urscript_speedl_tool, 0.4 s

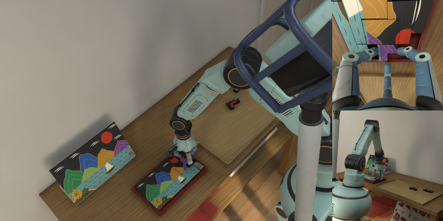R -67 1187 832, 1 100 -1, -24 1 97, 46, tips 0 -32 146, 28 16 146, -25 14 145. Base. Camera 1221, -10 73 68, 99 13 0

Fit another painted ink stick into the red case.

speedl(in_tool([0.000, 0.000, 0.000, 0.00, 0.00, 0.00]), a=5)
rq_move(171)
set_thumb([0.000, -0.010, 0.002])
set_index([0.007, 0.009, 0.002])
set_middle([-0.002, 0.001, 0.000])
set_base([0.000, 0.000, 0.000])
